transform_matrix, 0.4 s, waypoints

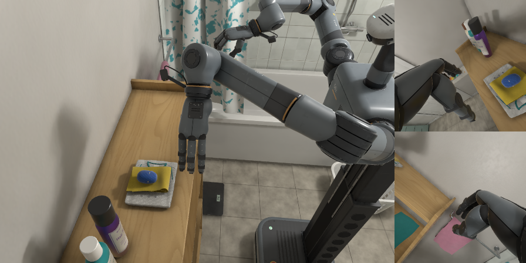R 530 -200 135, 41 8 -91, 89 16 42, 25, tips 17 26 124, 25 67 124, 6 68 124, -14 68 121. L 602 323 173, 0 2 -100, 0 -100 -2, 96, tips 16 13 122, 29 -102 125, 6 -107 125, -18 -107 121. Camera 534 798 724, 7 -70 -71, -100 -10 0
right matrix: -0.184 0.893 0.410 0.530 0.983 0.165 0.083 -0.200 0.006 0.418 -0.908 0.135; gripper: 0.025; thumb: 0.017 0.026 0.124; index: 0.025 0.067 0.124; middle: 0.006 0.068 0.124; ring: -0.014 0.068 0.121
left matrix: 1.000 0.001 0.003 0.602 0.001 -1.000 0.019 0.323 0.003 -0.019 -1.000 0.173; gripper: 0.096; thumb: 0.016 0.013 0.122; index: 0.029 -0.102 0.125; middle: 0.006 -0.107 0.125; ring: -0.018 -0.107 0.121

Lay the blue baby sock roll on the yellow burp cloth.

right matrix: -0.184 0.894 0.410 0.532 0.983 0.165 0.082 -0.199 0.005 0.418 -0.909 0.135; thumb: 0.016 0.025 0.124; index: 0.026 0.067 0.124; middle: 0.006 0.067 0.125; ring: -0.015 0.068 0.121
left matrix: 1.000 0.003 -0.006 0.581 0.003 -1.000 0.015 0.324 -0.006 -0.015 -1.000 0.185; thumb: 0.017 0.013 0.122; index: 0.029 -0.106 0.123; middle: 0.006 -0.107 0.124
